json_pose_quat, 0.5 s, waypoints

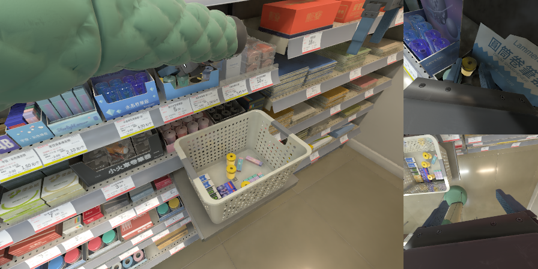R 575 -493 1376, 0 0 -100, 0 -100 0, 110. L 912 -114 1309, 76 44 -47, 50 -86 0, 39. Camera 417 97 1533, 61 -39 -69, -58 -81 -5
{"right": {"position": [0.575, -0.493, 1.376], "rotation": [0.001, -1.000, 0.000, 0.001], "gripper": 0.110}, "left": {"position": [0.912, -0.114, 1.309], "rotation": [0.134, -0.827, -0.224, -0.497], "gripper": 0.039}}

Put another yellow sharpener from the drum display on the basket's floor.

{"right": {"position": [0.574, -0.493, 1.376], "rotation": [0.000, -1.000, 0.000, 0.001]}, "left": {"position": [0.920, -0.116, 1.305], "rotation": [0.135, -0.827, -0.225, -0.497]}}
